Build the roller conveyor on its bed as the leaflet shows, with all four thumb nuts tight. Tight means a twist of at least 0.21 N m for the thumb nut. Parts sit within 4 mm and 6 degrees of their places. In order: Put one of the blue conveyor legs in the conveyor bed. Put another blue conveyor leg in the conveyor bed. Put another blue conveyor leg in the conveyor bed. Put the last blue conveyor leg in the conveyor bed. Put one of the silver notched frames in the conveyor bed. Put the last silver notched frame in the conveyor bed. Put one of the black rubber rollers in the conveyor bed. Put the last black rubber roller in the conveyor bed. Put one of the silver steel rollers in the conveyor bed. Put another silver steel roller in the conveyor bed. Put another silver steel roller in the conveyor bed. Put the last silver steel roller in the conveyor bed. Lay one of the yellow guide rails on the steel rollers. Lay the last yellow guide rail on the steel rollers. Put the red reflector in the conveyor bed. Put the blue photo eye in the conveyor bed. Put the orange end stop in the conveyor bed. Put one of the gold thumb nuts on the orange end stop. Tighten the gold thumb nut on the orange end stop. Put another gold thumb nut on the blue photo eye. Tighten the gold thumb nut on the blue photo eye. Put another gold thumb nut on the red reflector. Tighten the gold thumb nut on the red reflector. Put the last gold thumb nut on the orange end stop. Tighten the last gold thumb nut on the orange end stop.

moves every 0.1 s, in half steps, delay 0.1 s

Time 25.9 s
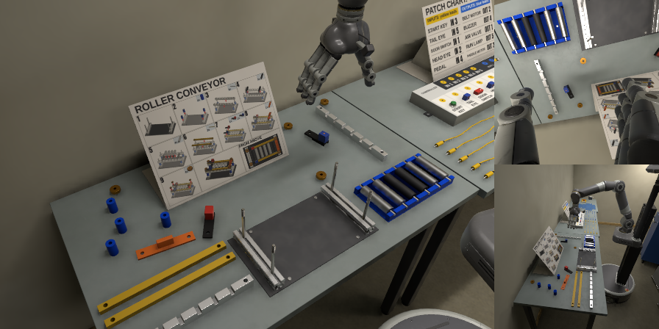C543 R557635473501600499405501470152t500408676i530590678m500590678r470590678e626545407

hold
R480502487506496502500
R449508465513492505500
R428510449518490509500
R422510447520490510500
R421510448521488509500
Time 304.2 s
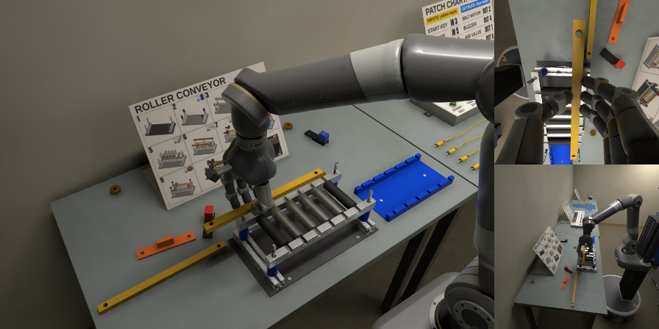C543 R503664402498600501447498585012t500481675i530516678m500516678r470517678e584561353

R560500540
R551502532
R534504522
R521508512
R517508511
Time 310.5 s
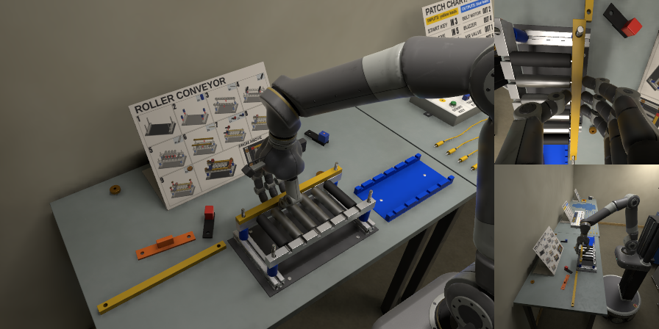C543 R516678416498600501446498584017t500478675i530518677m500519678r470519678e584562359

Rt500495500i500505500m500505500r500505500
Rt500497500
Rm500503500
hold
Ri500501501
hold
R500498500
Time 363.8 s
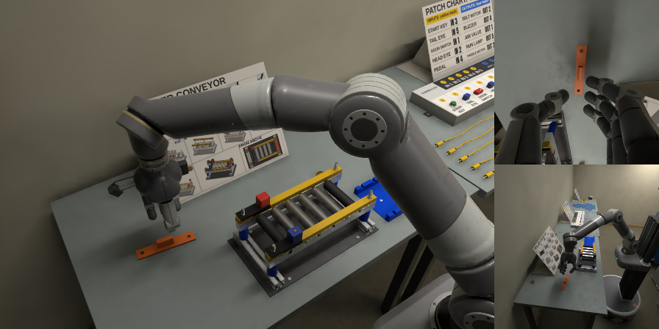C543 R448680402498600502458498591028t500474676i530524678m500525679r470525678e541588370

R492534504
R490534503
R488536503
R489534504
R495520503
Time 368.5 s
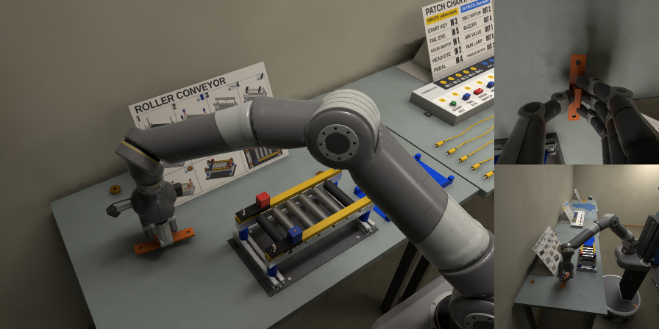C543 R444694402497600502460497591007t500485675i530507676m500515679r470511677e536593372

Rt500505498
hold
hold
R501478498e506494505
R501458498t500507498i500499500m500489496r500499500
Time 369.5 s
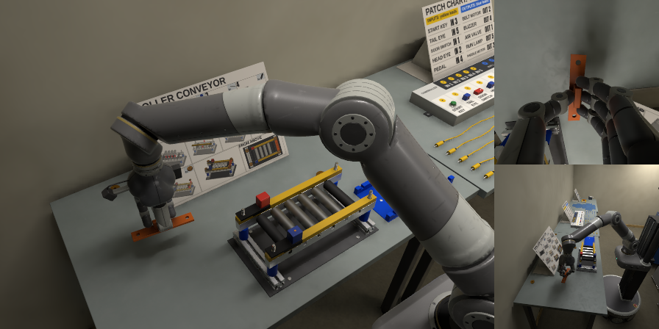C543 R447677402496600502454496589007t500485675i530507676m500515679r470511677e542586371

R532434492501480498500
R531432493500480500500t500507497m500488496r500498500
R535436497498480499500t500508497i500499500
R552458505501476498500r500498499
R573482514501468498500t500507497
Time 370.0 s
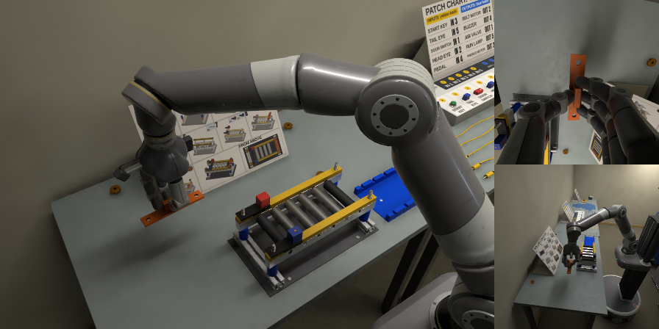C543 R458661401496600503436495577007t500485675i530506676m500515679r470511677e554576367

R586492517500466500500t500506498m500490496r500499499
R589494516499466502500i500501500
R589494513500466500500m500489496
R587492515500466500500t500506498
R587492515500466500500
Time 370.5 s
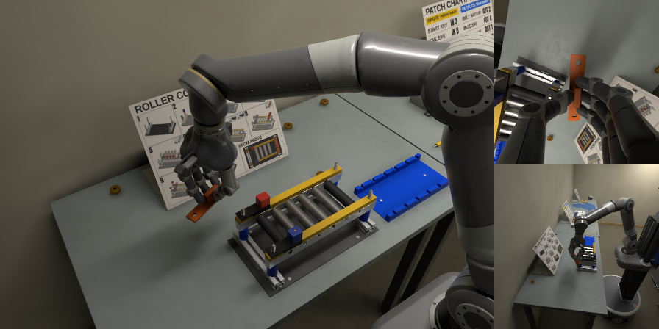C543 R482659405493600502415493552007t500485675i530507676m500515679r470511677e574566362

R586494514500468500500
R584494513500468500500
R584496513500466500500
R580498517500466500500t500506498r500500501
R575500521500468500500
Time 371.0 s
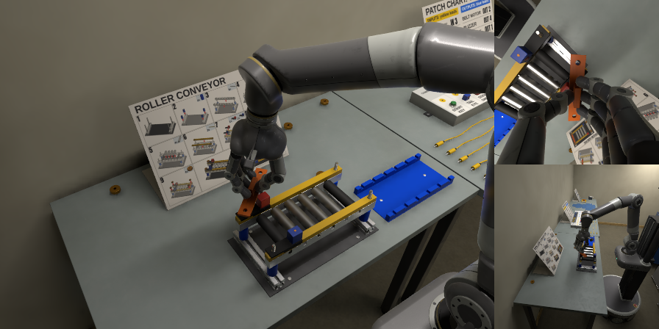C543 R506658409491600500403492522007t500485676i530507676m500515679r470511677e588560352

R572502521500470500500
R571504523498470499500
R571504523498468499500t500505498m500491496r500500499
R571504523498468499500i500501501m500491497
R574502522500470500500t500504499
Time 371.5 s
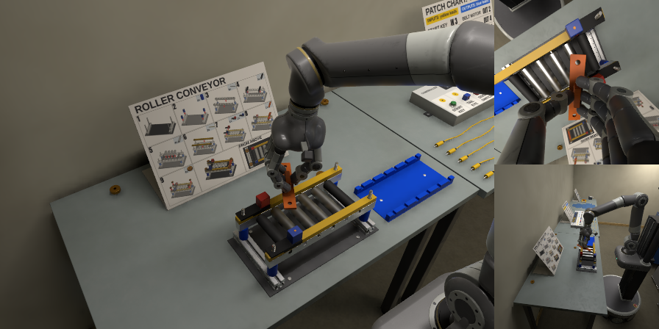C543 R526659415491600497401491492007t500484676i530507676m500515679r470511677e594559346

R573502524500470500500m500490496
R573502524499468502500t500505498
R573502524497468500500
R574504522498470499500
R572506521500470500500
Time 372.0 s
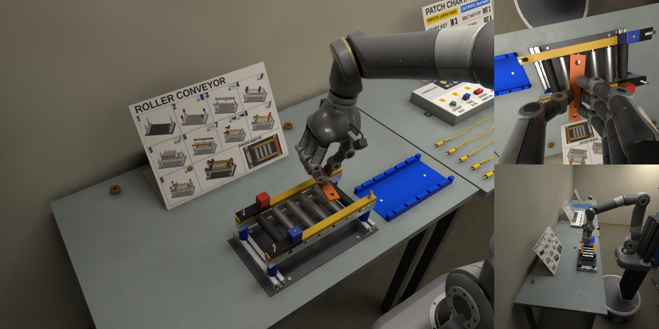C543 R547660421491599493408489463007t500484676i530508677m500515679r470512677e597558344

R574504520500470500500
R570502521500472500500
R546508519500482500500
R526512513
R515514510
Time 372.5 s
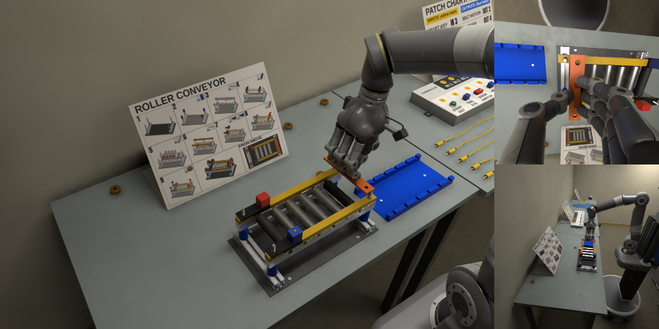C543 R562662426492599491417488445007t500484676i530508677m500515679r470512677e598558345

R515512510
R514514511
R513512510
R508506506
hold
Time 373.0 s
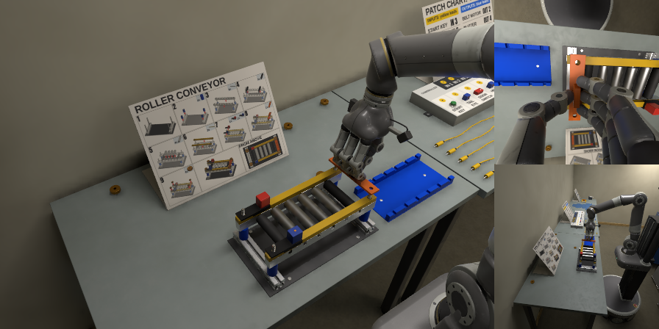C543 R565665429492599491417489446007t500484676i530508677m500515679r470512677e598559348

R500500500
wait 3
R500500500501500498500
hold
R498500499501498496500
R500500500
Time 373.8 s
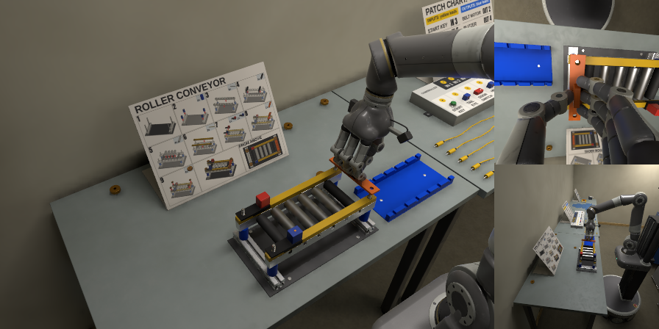C543 R565665429493599492417490445007t500484676i530508677m500515679r470512677e598559347

R500502500501500498500
R502504501
R500506500
R500506500
R501506498
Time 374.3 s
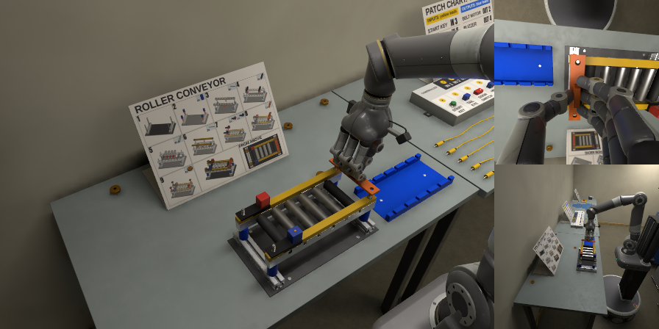C543 R565666429495600493417491445007t500484676i530508677m500515679r470512677e598559348

R501506498
R500506500m500490496r500500501
R499506502
R500504500
Rm500491496
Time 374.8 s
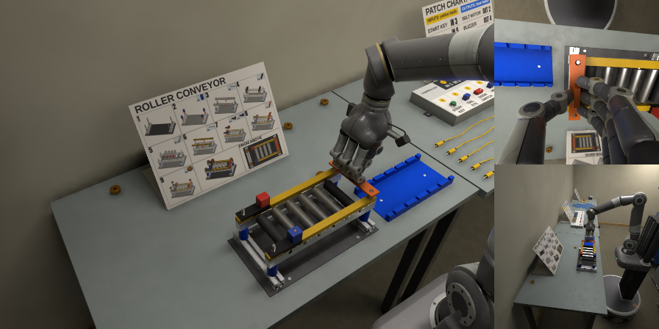C543 R565668429495600493417491445007t500484676i530508677m500515679r470512678e598559348

hold
Rt500504499m500491497
hold
R500506500
R500510500m500492497
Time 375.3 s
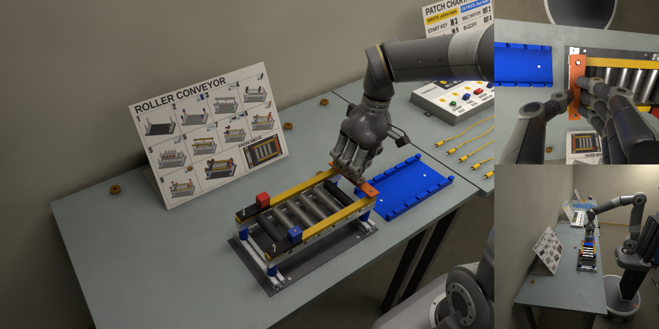C543 R565668429495600493417491445008t500484676i530508677m500514679r470512678e598559349

R500512500t500504499i500501500r500501500
R500512500t500503499m500493497
R500510500
R500506500
R500506500
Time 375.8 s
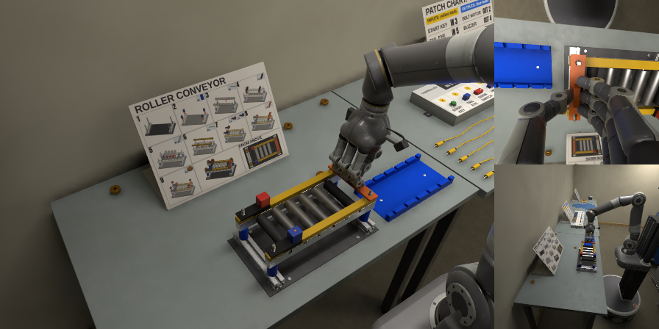C543 R565671429495600493417491445008t500483676i530509677m500514679r470513678e597559350

R500506500t500504498r500499499
R500504500
hold
Rt500506498i500499500m500491497r500498500
Rt500508497i500498499m500490496r500498499
Rt500506498m500493497
Rt500501500i500500499m500499500r500501500
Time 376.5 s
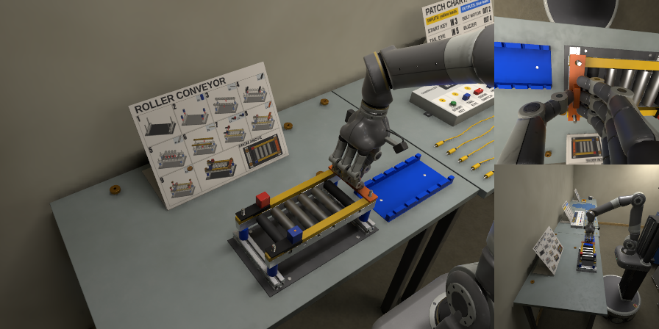C543 R565672429495600493417491445006t500485676i530508676m500514678r470511677e597559350

Rt500498501i500502501m500503501r500502501
Rt500496500i500504501m500504500r500504500
Rt500495500i500505501m500505500r500505500
Rt500494500i500506500m500505500r500505500
Rt500489500i500514500m500510500r500511501
Rt500491500i500513501
Rt500494500i500510501r500507501
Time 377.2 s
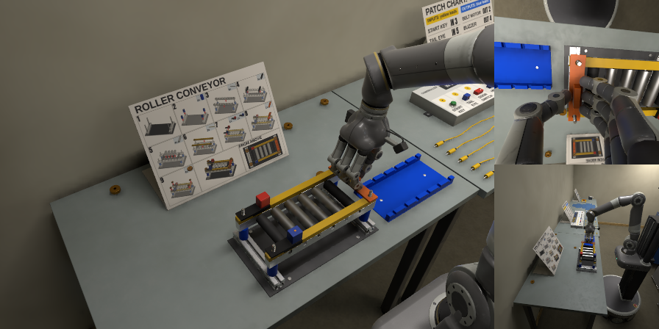C543 R565672429495600493417491445024t500476676i530519677m500523679r470521677e597559350

hold
Rr500502500
hold
Ri500501500
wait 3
R500498500
R500486500
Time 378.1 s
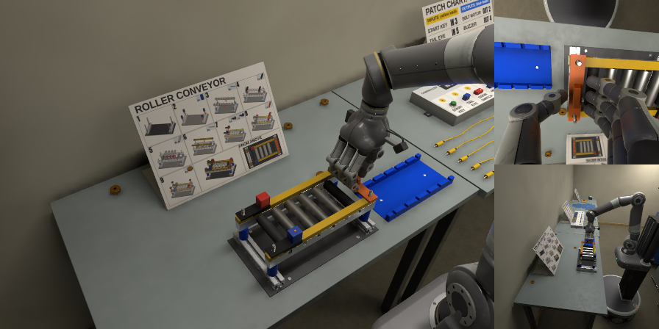C543 R565672429495600493417491445032t500472676i530526678m500526679r470526678e597559350

R502474501
R498468506
R494468511
R493470509
R494472508
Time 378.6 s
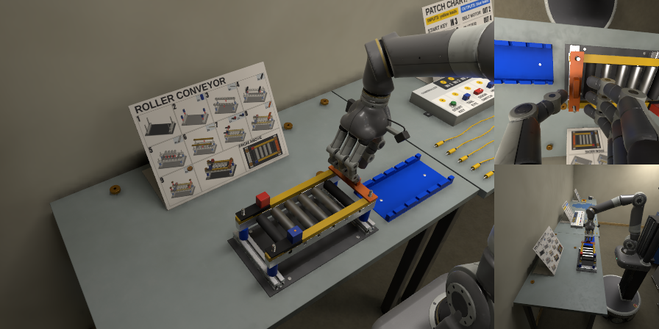C543 R564664430495600493417491445032t500472676i530526678m500526679r470526678e598559348

R496484505
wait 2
R500500500
Ri500501500r500501500
Rt500491503i500514503m500509502r500515504
Rt500470507i500545504m500530505r500545504
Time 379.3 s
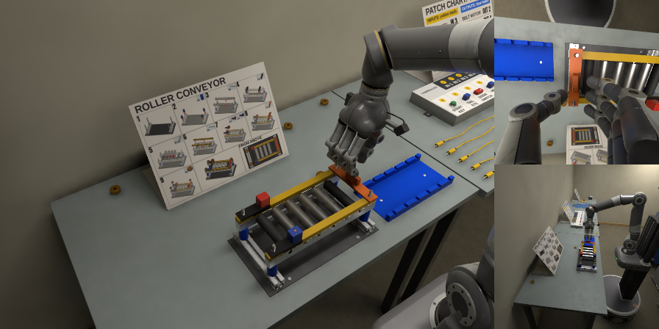C543 R564662431495600493417491445032t500472676i530527678m500527679r470527678e597559348

Rt500449504i500577491m500545503r500577491
Rt500446497i500579477m500552497r500578477
Rt500461493m500537494
Rm500520495r500523485
Rt500490497i500509492r500510492
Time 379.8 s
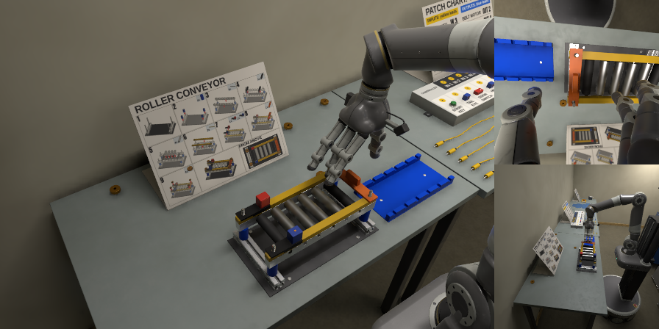C543 R564662431495600493417491445150t500413678i530619662m500587679r470618662e597559348

hold
R499500502500502500500t500503499m500496500
R498500506501514498500t500513500m500488500
R496500512500528497500t500511499m500488500
R495498513500534497500t500509499m500489500
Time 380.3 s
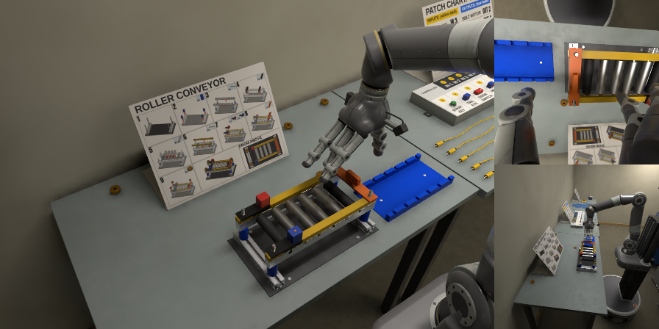C543 R563662432495600493413492451142t500416677i530624657m500581679r470625657e597559349

R493498515500534497500t500508499m500489500
R493498515501534498500t500507500m500489500
R493498515501534498500t500507500m500489500
R495498513500534497500t500507500m500489500
R495500513500534497500t500507500m500489500
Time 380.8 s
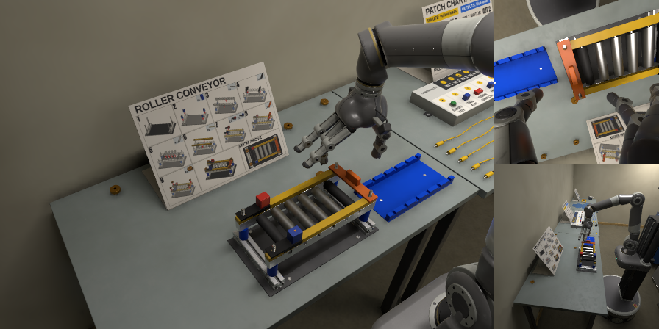C543 R561661436495600495402494483115t500427677i530624657m500565678r470625657e596559352

R495500516501534498500t500508499m500489499
R495498516502534497500t500508499m500489499
R495498513501534496500t500509500m500488500
R495500513500534497500t500509500m500488501
R493502515501534498500t500510500m500488500
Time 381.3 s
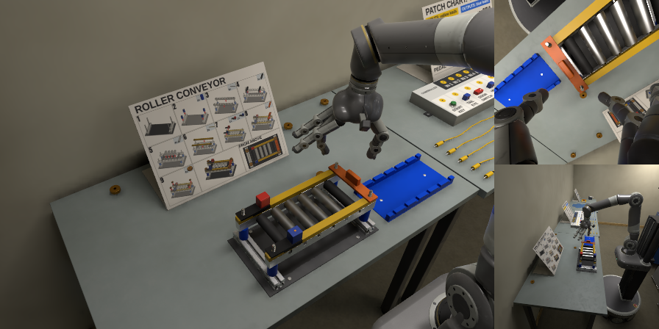C543 R560661440497600496401498517086t500438676i530624657m500547678r470625657e595560355

R495500513501532498500t500510500m500488500
R493498512501532498500t500509500m500495500
R495498513500534497500t500511500m500495500
R495500513500534497500t500511500m500496500
R493502515501534498500t500512500
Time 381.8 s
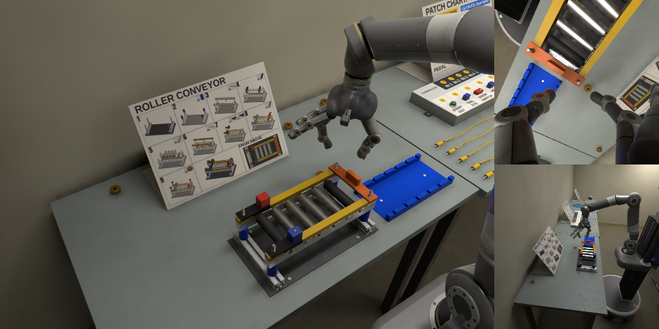C543 R558661444498600497412500548060t500452676i530624657m500535678r470625657e594561359

R493500515502534497500t500512500
R493498512500534497500t500503499i500499501m500495499r500499501
R495500513500534497500t500507498i500497503m500486496r500497503
R496504515501536498500t500502500i500501500m500498500r500499500
R495506513502536501500t500508499i500497503m500493499r500498501
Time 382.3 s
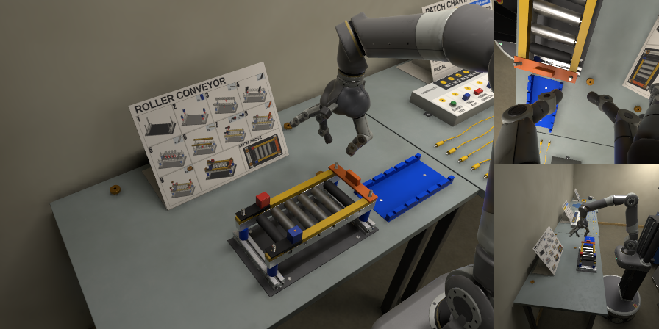C543 R556661449500600498433502575037t500464675i530623658m500524676r470623658e592562362

R496504515502536501500t500502501i500501499m500508502r500502498
R496504518500536500500
R495506516500536500500
R496506515500536500500
R496504515502536501500
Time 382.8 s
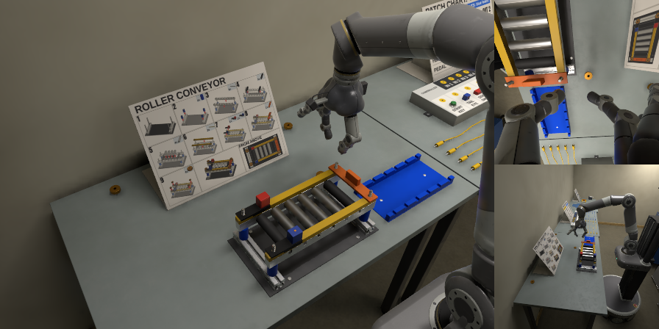C543 R554663453499600498464501593041t500466676i530624657m500531678r470625657e589564366

R495504516502538501500
R493504515500538500500
R495506516500536500500e499506517
R496506515500536500500
R496504515500536500500
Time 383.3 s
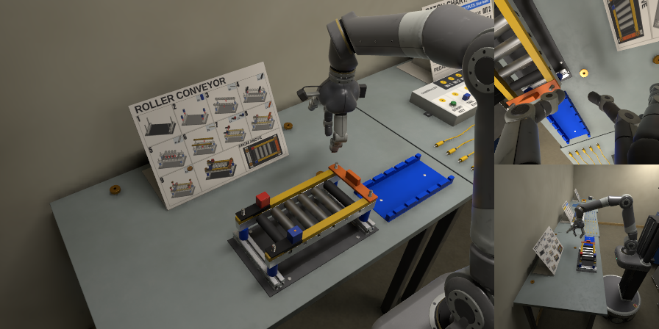C543 R553664458499600499500501600042t500466676i530624657m500531678r470625657e588565371

R493504515500536500500
R496506515502536501500
R498504516502538501500
R496504515500538500500
R495510513500534500500
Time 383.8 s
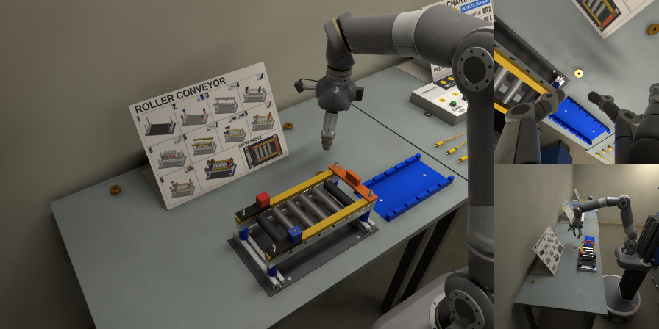C543 R552665462498600500536501593042t500466676i530624657m500531678r470625657e585567374

R499530507503530500500
R502548501503524500500
R500558497502522497500
R500558497504522498500
R501556498503522500500
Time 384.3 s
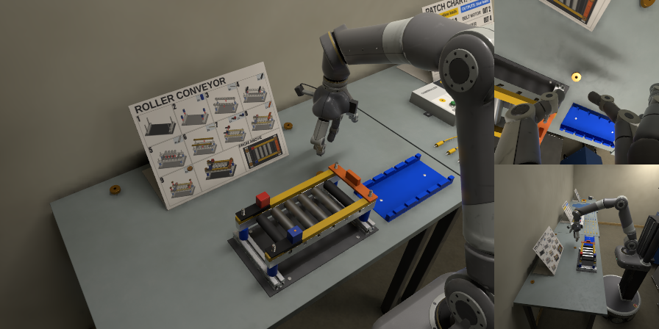C543 R552677464500600501559499581042t500466676i530624657m500532678r470625657e582569377

R501554498503520500500
R498544499503512500500
R498532499
R500528500
R499526502
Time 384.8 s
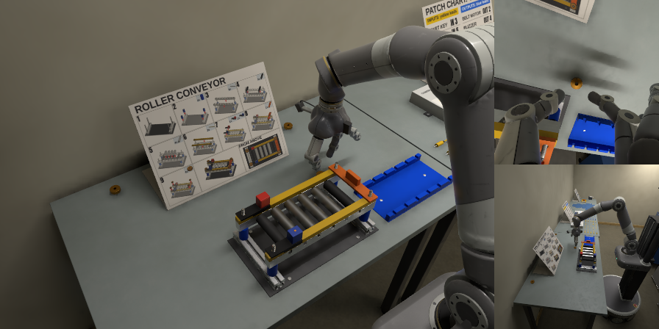C543 R552689463501600503568498573042t500466676i530624657m500532678r470625657e580572381

R500514500
hold
hold
R500500500
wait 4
R502526504
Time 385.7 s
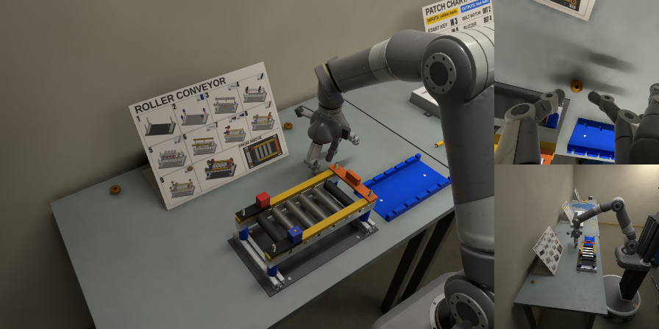C543 R552692464500600503568497573042t500466676i530624657m500532678r470625657e579572381

R503550505498500499500
R502546504
R500524503
R500514500
R498516499
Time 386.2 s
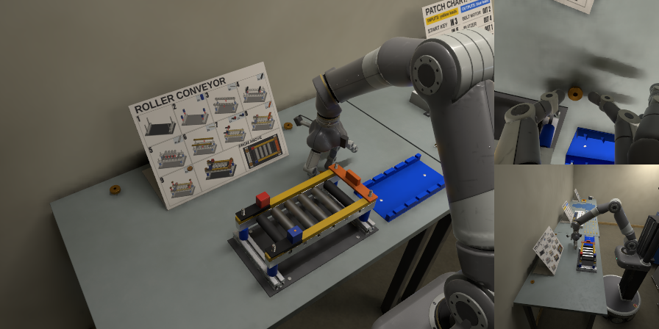C543 R552701465501600502568498573042t500466676i530624657m500532678r470625657e577576386

hold
R500502500
hold
hold
Rt500505500m500496500
hold
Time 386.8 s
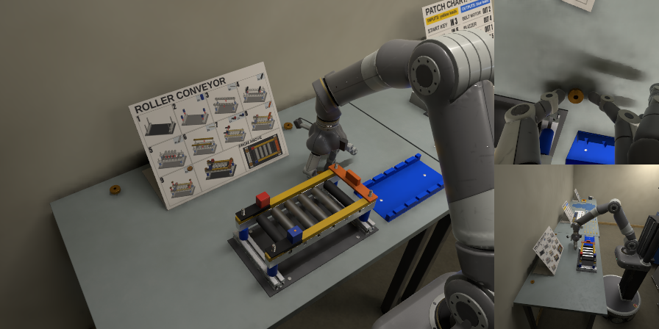C543 R552702464501600502568498573041t500467676i530624657m500531678r470625657e577576387

Rt500505500m500495500
Rt500505500m500495500
Rt500505500m500496500
Rt500505500m500495500
Rt500505500m500495500
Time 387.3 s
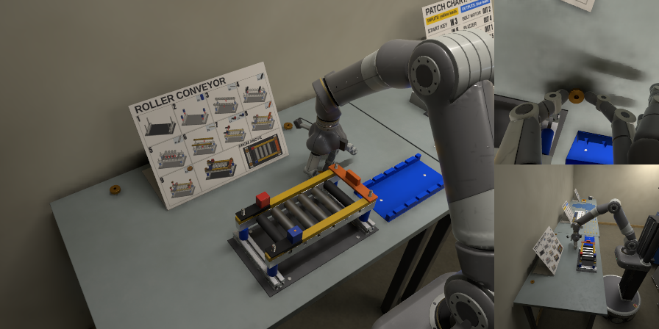C543 R552702464501600502568498573027t500474676i530624657m500524678r470625657e577576387

Rt500502499m500498499
Rt500505498i500496503m500492497r500496503
Rt500509497i500493506m500487495r500493506
Rt500510497i500492506m500486495r500493506
Ri500492506r500492506
Ri500492506m500486496r500492506
Ri500492505r500492505
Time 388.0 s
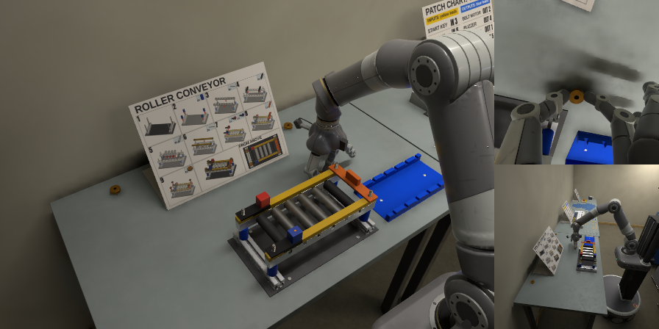C543 R552703464501600502568498573024t500475676i530615664m500523677r470615664e577576387

Ri500492505r500492505
Ri500492505m500486495r500492505
R500494500i500492505r500492505
R500488500i500492504r500492505
R500480500i500492504r500491504
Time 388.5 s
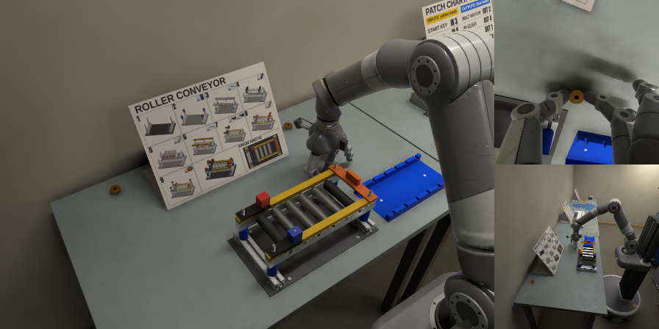C543 R552702464501600502568498573024t500475676i530603672m500523678r470603672e577576386

R500478500i500493503
R502476501r500495502
R502478501
R502486501
hold
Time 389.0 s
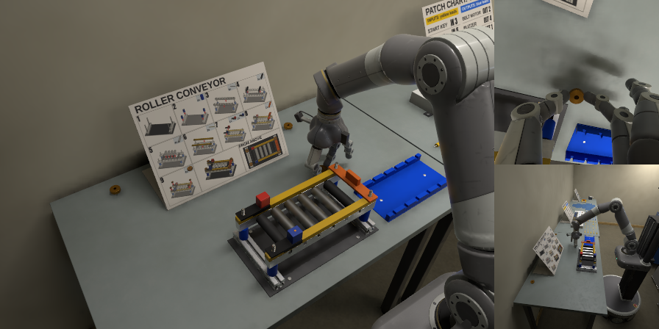C543 R552696465501600503568498573024t500475676i530595676m500523678r470595676e578574384

hold
hold
R500476500
R500452503
R502442504
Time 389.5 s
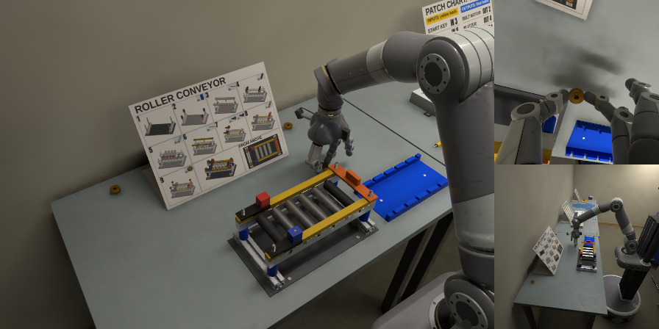C543 R552691465501600503568497573024t500475676i530595676m500523678r470594676e579573382

R502444501
R501444496500496500500
R501442493500490500500
R501442493500488500500
R499442494500488500500
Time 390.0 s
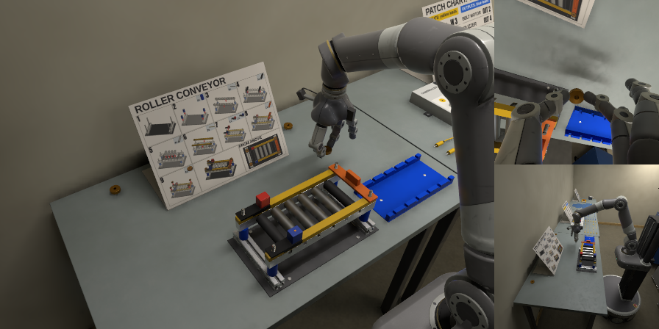C543 R553675464500600503564497577024t500475676i530595676m500523678r470594676e582568375

R501442493500488500500
R501446488498488499500
R511462470498482499500
R519480449500478500500
R525488439500476500500
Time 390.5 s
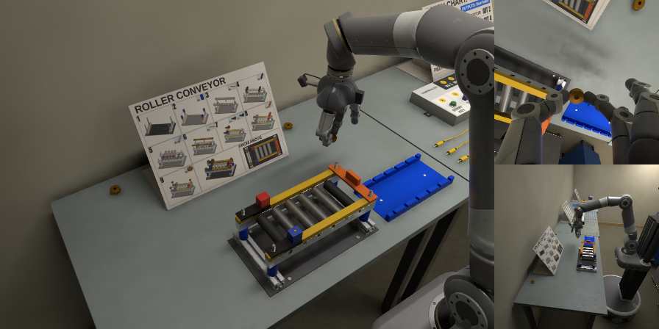C543 R555663457500600504551497586024t500475676i530595676m500523678r470594676e587564366

R523488439498476499500
R523490439498476499500
R524490437498474499500
R525488439498474499500
R523488442498476499500
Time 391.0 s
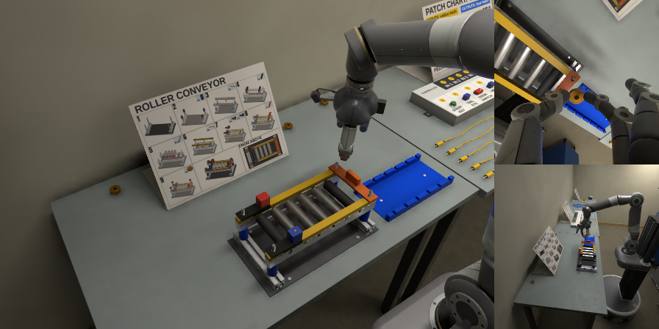C543 R561660440499600504528496596024t500475676i530595676m500523678r470594676e595559349

R522494446497480500500
R522502449497482500500
R523506452498482499500
R521504450500482500500
R518504451500482500500
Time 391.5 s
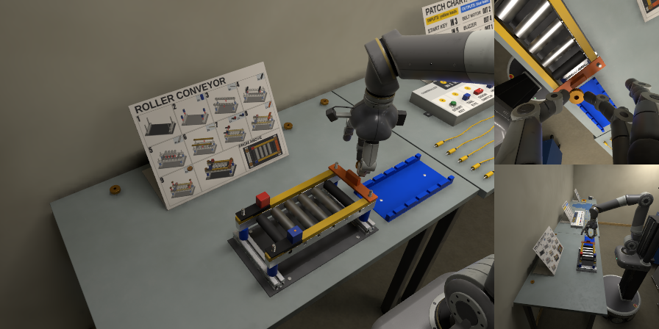C543 R567660425499600504510497599024t500475676i530595676m500523678r470594676e602558335

R519506454498484499500
R517508465498490499500
R514508478
R507506491
hold
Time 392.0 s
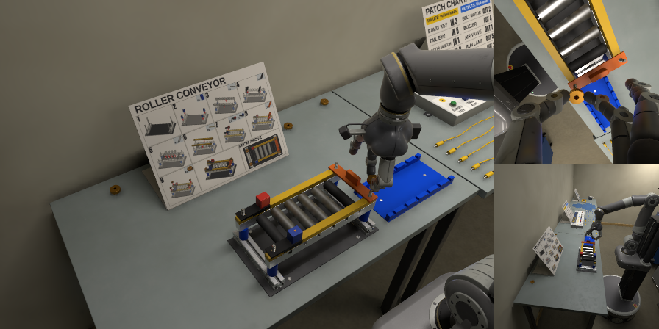C543 R571662417499600503501497600024t500475676i530595676m500523678r470594676e606558328

hold
R500498500
hold
hold
R498508499
R498518499
